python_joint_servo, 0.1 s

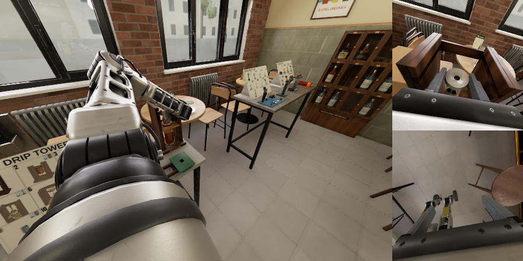R joints -14 120 19 127 115 -76 42, 325 -301 326, 0 0 -100, 0 -100 0, 110. L joints -6 104 -34 96 32 -80 -49, 265 738 249, -13 93 -36, 99 14 1, 52. Torso joints 478. Base. Head 60 35. Camera 84 76 588, 41 71 -58, 87 -50 0
right.servo_j([-0.240, 2.086, 0.339, 2.216, 2.014, -1.325, 0.739])
right.gripper.move(0.110)
left.servo_j([-0.112, 1.812, -0.601, 1.669, 0.566, -1.397, -0.854])
left.gripper.move(0.052)
torso.move(0.478)
base.move(0.000, 0.000, 0.000)
head.move(1.050, 0.618)

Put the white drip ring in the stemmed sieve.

left.servo_j([-0.114, 1.808, -0.604, 1.651, 0.562, -1.382, -0.860])
left.gripper.move(0.042)
head.move(1.049, 0.618)
